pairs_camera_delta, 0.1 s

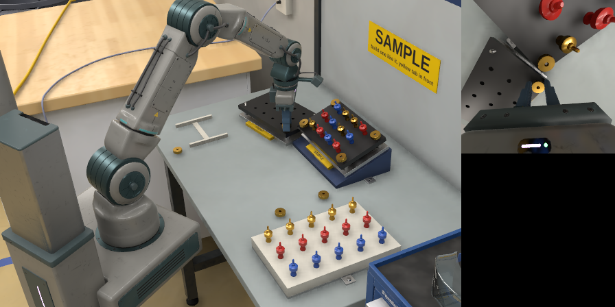R 160 -84 1772, 7 83 55, -17 56 -81, 24. Base. Camera 1782, -7 -83 -55

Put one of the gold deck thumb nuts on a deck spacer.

position x=-1 y=+1 z=+0 rotation rx=+1.7 ry=+24.4 rz=+16.4 grip=-24 | base forward=+0 left=+0 turn_left=+0.0
